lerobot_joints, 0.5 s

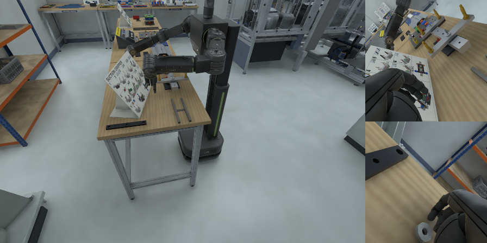R joints 60 37 -73 52 58 -38 22, 677 -321 883, 0 0 -100, 100 0 0, 22, tips 13 15 90, 14 63 92, 5 37 63, -8 34 55, -18 32 50. L joints 91 73 -92 87 127 -81 -80, 469 356 1091, 0 0 -100, 1 100 0, 64, tips 12 -1 105, 17 -77 105, 4 -77 105, -11 -78 102, -23 -79 90. Torso joints 814. Base. Camera 523 1197 1595, -19 -71 -67, -97 24 2
{"right_j1.pos": 59.8, "right_j2.pos": 36.9, "right_j3.pos": -72.9, "right_j4.pos": 51.7, "right_j5.pos": 58.2, "right_j6.pos": -38.4, "right_j7.pos": 22.1, "right_grip.pos": 28, "right_thumb_x.pos": 13.4, "right_thumb_y.pos": 15.2, "right_thumb_z.pos": 90.5, "right_index_x.pos": 13.7, "right_index_y.pos": 63.4, "right_index_z.pos": 91.6, "right_middle_x.pos": 5.2, "right_middle_y.pos": 36.7, "right_middle_z.pos": 62.6, "right_ring_x.pos": -8.0, "right_ring_y.pos": 33.5, "right_ring_z.pos": 55.0, "right_little_x.pos": -18.1, "right_little_y.pos": 32.5, "right_little_z.pos": 50.1, "left_j1.pos": 91.3, "left_j2.pos": 72.9, "left_j3.pos": -92.5, "left_j4.pos": 87.0, "left_j5.pos": 126.6, "left_j6.pos": -80.6, "left_j7.pos": -80.0, "left_grip.pos": 79, "left_thumb_x.pos": 12.5, "left_thumb_y.pos": -0.6, "left_thumb_z.pos": 104.6, "left_index_x.pos": 17.1, "left_index_y.pos": -77.5, "left_index_z.pos": 105.2, "left_middle_x.pos": 3.9, "left_middle_y.pos": -76.9, "left_middle_z.pos": 105.5, "left_ring_x.pos": -10.9, "left_ring_y.pos": -77.7, "left_ring_z.pos": 102.0, "left_little_x.pos": -23.3, "left_little_y.pos": -79.1, "left_little_z.pos": 90.2, "t1.pos": 814.4, "forward.pos": 0.0, "left.pos": 0.0, "turn_left.pos": 0.0}

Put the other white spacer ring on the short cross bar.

{"right_j1.pos": 59.6, "right_j2.pos": 36.5, "right_j3.pos": -72.8, "right_j4.pos": 50.9, "right_j5.pos": 58.4, "right_j6.pos": -38.0, "right_j7.pos": 21.6, "right_grip.pos": 28, "right_thumb_x.pos": 13.4, "right_thumb_y.pos": 15.1, "right_thumb_z.pos": 90.4, "right_index_x.pos": 13.7, "right_index_y.pos": 63.4, "right_index_z.pos": 91.5, "right_middle_x.pos": 5.2, "right_middle_y.pos": 36.7, "right_middle_z.pos": 62.5, "right_ring_x.pos": -8.0, "right_ring_y.pos": 33.5, "right_ring_z.pos": 55.1, "right_little_x.pos": -18.0, "right_little_y.pos": 32.5, "right_little_z.pos": 50.1, "left_j1.pos": 91.3, "left_j2.pos": 72.9, "left_j3.pos": -92.5, "left_j4.pos": 87.0, "left_j5.pos": 126.6, "left_j6.pos": -80.6, "left_j7.pos": -80.0, "left_grip.pos": 80, "left_thumb_x.pos": 12.6, "left_thumb_y.pos": -0.6, "left_thumb_z.pos": 104.6, "left_index_x.pos": 17.1, "left_index_y.pos": -77.7, "left_index_z.pos": 105.2, "left_middle_x.pos": 3.9, "left_middle_y.pos": -77.1, "left_middle_z.pos": 105.5, "left_ring_x.pos": -10.9, "left_ring_y.pos": -77.8, "left_ring_z.pos": 102.0, "left_little_x.pos": -23.5, "left_little_y.pos": -78.5, "left_little_z.pos": 90.8, "t1.pos": 814.4, "forward.pos": -0.1, "left.pos": 0.0, "turn_left.pos": 0.0}
